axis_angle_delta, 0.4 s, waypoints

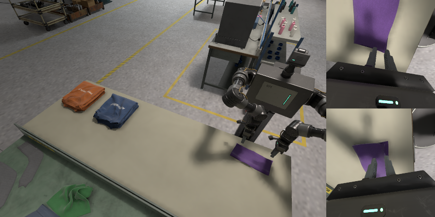R 393 -52 905, 21 5 -98, -98 1 -21, 22. L 394 160 907, 21 -5 -98, -98 0 -21, 22. Base. Camera 1361 -170 2016, -59 -38 -72, -55 83 2

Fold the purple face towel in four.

right position: 0.0 -0.8 0.2; rotation: 0.02 0.92 -0.38 0.3
left position: 0.1 -0.4 0.1; rotation: -0.09 0.41 0.91 1.6; gripper: 2.6
base: 0.0 0.0 0.0
